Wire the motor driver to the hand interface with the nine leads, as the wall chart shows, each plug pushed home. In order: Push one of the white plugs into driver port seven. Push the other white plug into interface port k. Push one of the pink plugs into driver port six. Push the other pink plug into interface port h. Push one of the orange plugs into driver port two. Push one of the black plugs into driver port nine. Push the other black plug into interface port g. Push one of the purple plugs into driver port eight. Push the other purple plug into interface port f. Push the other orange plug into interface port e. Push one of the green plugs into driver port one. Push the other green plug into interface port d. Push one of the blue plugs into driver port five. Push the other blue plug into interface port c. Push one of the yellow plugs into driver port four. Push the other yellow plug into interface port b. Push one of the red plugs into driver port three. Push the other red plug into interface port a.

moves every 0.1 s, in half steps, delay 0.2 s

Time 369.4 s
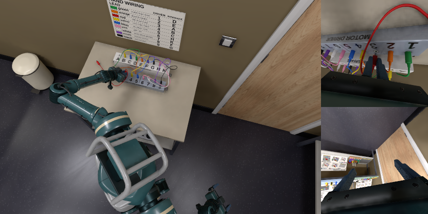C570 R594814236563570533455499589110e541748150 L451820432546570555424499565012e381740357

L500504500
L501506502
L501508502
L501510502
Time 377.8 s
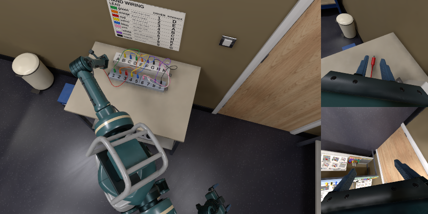C570 R594814236563570533455499589110e541748150 L398821458461571558583499556034e411722383

L495546512
L497536506
L499524503
L500514500
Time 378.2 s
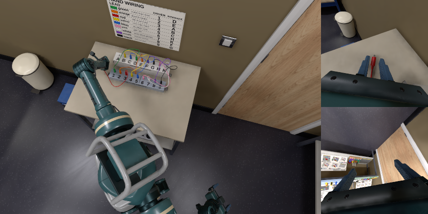C570 R594814236563570533455499589110e541748150 L397830461461571558583500556028e412731386

L500508500
hold
hold
L500500500500500500472
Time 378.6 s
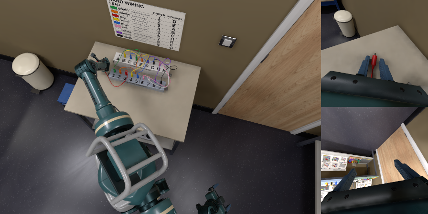C570 R594814236563570533455499589110e541748150 L397834461461571558583499556028e413734387

hold
hold
hold
hold
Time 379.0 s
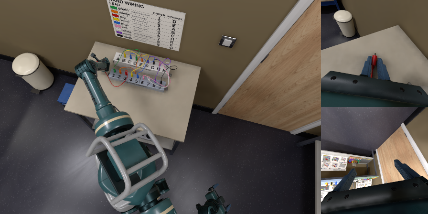C570 R594814236563570533455499589110e541748150 L397834461461571558583499556014e413734387

hold
L500492500
L502480499501500497500
L505454497506496490500
L509434495513494482500
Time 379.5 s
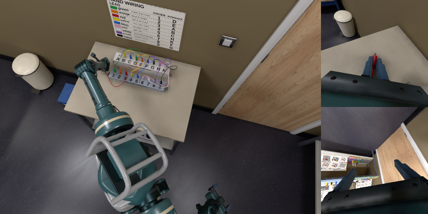C570 R594814236563570533455499589110e541748150 L397833461461571558583499556013e413734387

L512436498513492474500
L516452500512490468500
L517464502511490466500
L517470502511490466500
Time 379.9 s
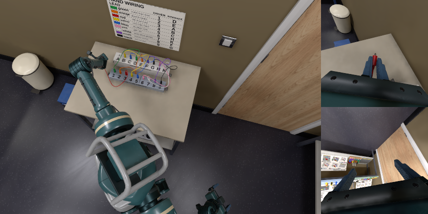C570 R594814236563570533455499589110e541748150 L399821461469572563578482560013e410723382

L516472500509490466500
L516474500508490464500
L517476502506490465500
L517478502504490466500
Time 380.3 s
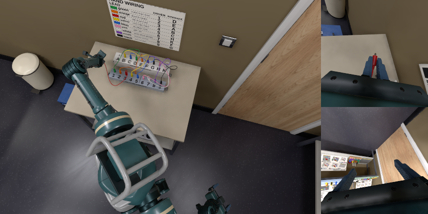C570 R594814236563570533455499589110e541748150 L403814461483573566565458563013e406717377

L519476501502490467500
L518476499501488465500
L519478501500488466500
L519480501497488465500
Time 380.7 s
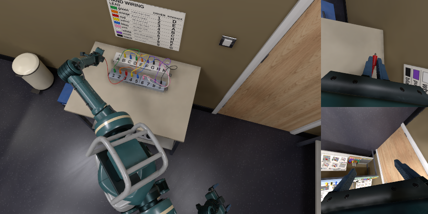C570 R594814236563570533455499589110e541748150 L407809461497574568546441566013e402714373

L521480500495488466500
L522482502495488466500
L522486502493488467500
L522488502491490466500
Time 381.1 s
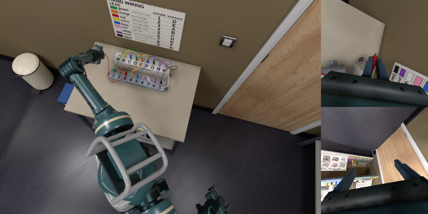C570 R594814236563570533455499589110e541748150 L411804461510574566523433571013e406709373

L521490500489490467500
L522494502489488467500
L522498502487488468500
L522502502485490469500
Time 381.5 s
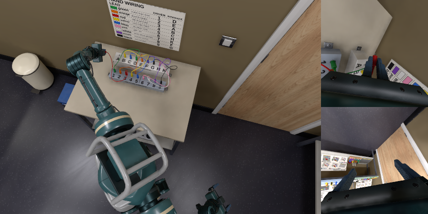C570 R594814236563570533455499589110e541748150 L416802462524574562499436577013e414706376

L522500502484490470500
L521500500481490469500
L521500500481490469500
L522500502480490472500
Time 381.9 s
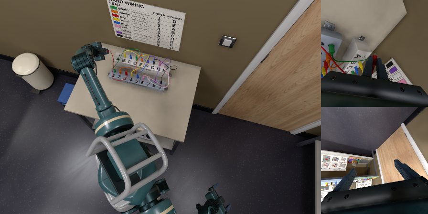C570 R594814236563570533455499589110e541748150 L421801462536574556478448583013e418708380

L523500501478490473500
L524500503477490474500
L530500504475490475500
L534504504475490475500
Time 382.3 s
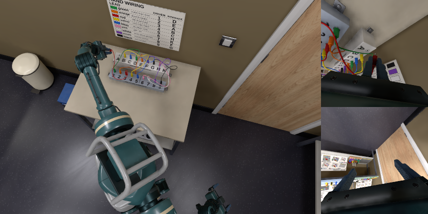C570 R594814236563570533455499589110e541748150 L426801462548574547462469587013e420712383

L542512511477490474500
L548522517480492477500
L535528513488494486500
L515530506
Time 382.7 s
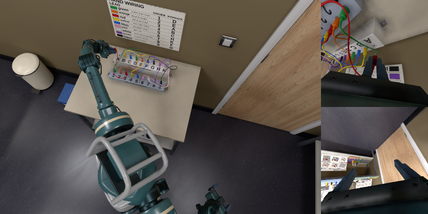C570 R594814236563570533455499589110e541748150 L435803464559571538452493588013e421718386

L504526500
L502520499
L502512499
L500506500
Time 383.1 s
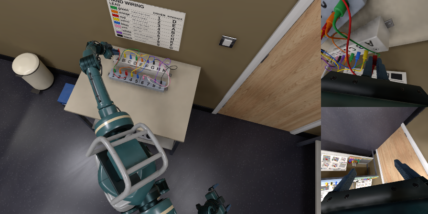C570 R594814236563570533455499589110e541748150 L438809465561570536450498587013e421725388

hold
hold
L498504501
L498510501
L500510500
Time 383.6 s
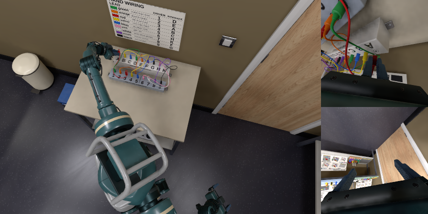C570 R594814236563570533455499589110e541748150 L438811465561570536451498587013e420726389

L501506502
L501504502
L501506502
L501510502
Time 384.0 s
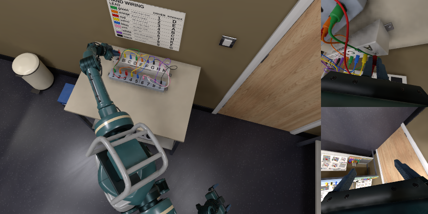C570 R594814236563570533455499589110e541748150 L438812465561570536451498587013e420728389

L501510502
L501508502500500500500
hold
hold
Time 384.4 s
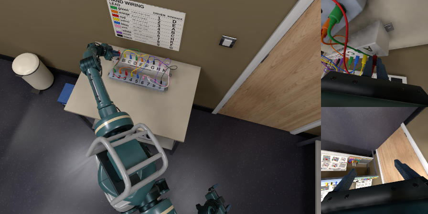C570 R594814235563570533455498589110e541748150 L438813465562570536451498587013e420729389

L501510502
L501512502
L501514502
L501518502
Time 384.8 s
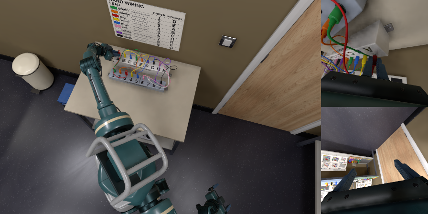C570 R594814235563570533455498589110e541748150 L438813465562570536451498587013e420729389

L501522502
L501524502
L501522502
hold
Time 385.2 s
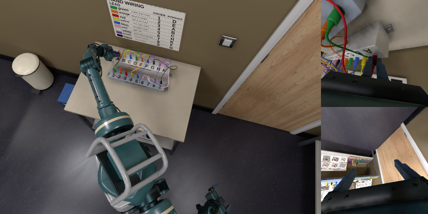C570 R594814235563570533455498589110e541748150 L438815465562570536451498587013e419730389

L501522502
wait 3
L501524502
L501526502
L501528502
hold
hold
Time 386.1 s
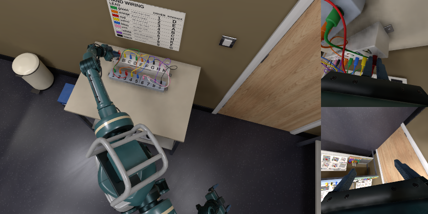C570 R594814235563570533455498589110e541748150 L438815465563569537451498587013e419731389

L501522502
L501516502
L501510502
L501506502
L501502502
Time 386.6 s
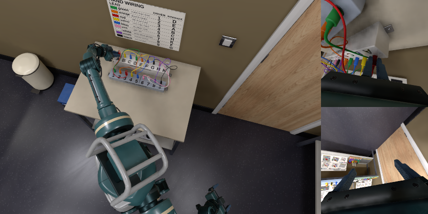C570 R594814235563570533455498589110e541748150 L438815465562569537451498587013e419731389

L501498502
hold
hold
L501498502500500500515
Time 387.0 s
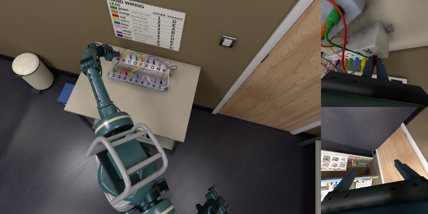C570 R594814236563570533455499589110e541748150 L438815465562570536451498587013e419730389

L501498502500500500509
hold
hold
L497498499
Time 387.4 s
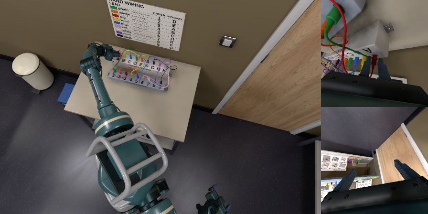C570 R594814236563570533455499589110e541748150 L438814465561570536451498587025e420730389

L489488492
L480476488500500500504
L479466487e510468497
L483458489500500500505
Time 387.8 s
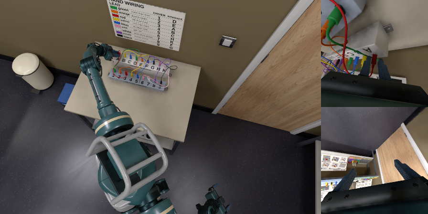C570 R594814236563570533455499589110e541748150 L437813465561570536451498587022e420728389

L484456491
L484456491499500498503
L483456489
L484458491
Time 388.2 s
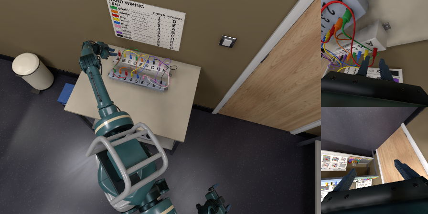C570 R594814236563570533455499589110e541748150 L433804462561570536451498587029e421721387

L490474494
hold
hold
hold
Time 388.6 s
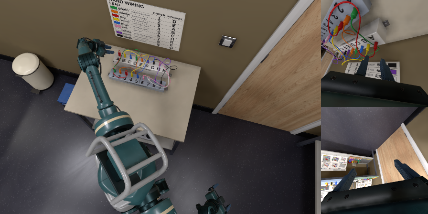C570 R594814236563570533455499589110e541748150 L429796460562570536451499587032e422715385

L492490493501498502508
L482478485499498503522
L478474480499496503500
L478476480498496501522
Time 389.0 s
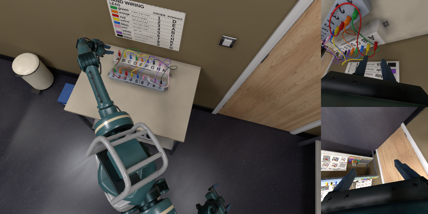C570 R594814236563570533455499589110e541748150 L428794459561570537450498587042e422714385

L479476482498496501500
L479476482498496501519
L479476482499496503500
L479478482499498503519
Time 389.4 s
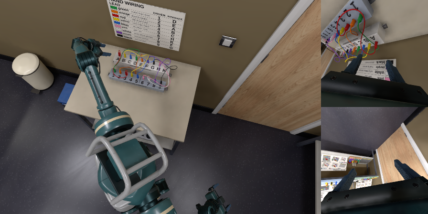C570 R594814236563570533455499589110e541748150 L423789455559571538447499585073e422708382

L479476482499498503500
L478476480498496501519e509482491
L479474482498496501500
L481478483
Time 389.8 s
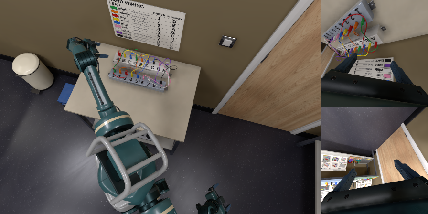C570 R594814236563570533455499589110e541748150 L418783451557573539445498584101e423703379

L489488488498498501500
hold
hold
hold
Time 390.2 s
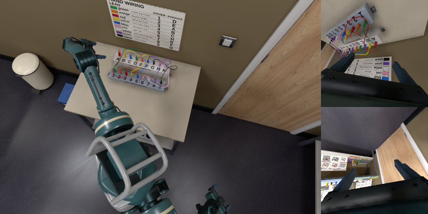C570 R594814236563570533455499589110e541748150 L415780448555573539443499582110e424700377

L500500500
hold
hold
hold
